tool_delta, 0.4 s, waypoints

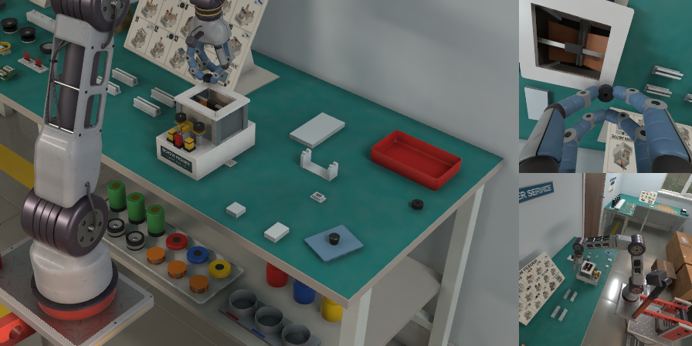R -91 947 1670, 3 100 6, -90 0 43, 17, tips 19 -16 146, 18 17 146, -18 5 142, -18 -5 142. Base. Camera 1100, 1 59 80, 100 -2 0

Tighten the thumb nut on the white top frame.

R499496499502499535485t499527486i500463479m500476485r500525484 B500500500
